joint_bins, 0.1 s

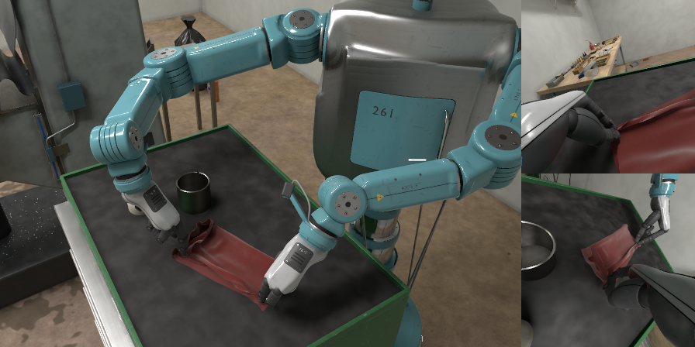R joints 71 65 -64 77 94 -84 -62, 468 -450 34, -12 -33 -94, 29 89 -35, 0, tips 33 78 94, 29 111 121, 6 40 64. L joints 81 -14 -90 52 52 -48 70, 544 -209 16, -8 -34 -94, -97 25 -1, 0, tips 17 -39 126, 19 -52 126, 7 -45 63. Torso joints 360. Camera 1059 -100 687, -78 -18 -61, -23 97 0

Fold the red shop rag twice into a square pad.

131 128 129 130 128 125 129 0 128 128 128 128 128 128 128 128 128 128 128 128 128 128 128 128 0 128 128 128 128 128 128 128 128 128 128
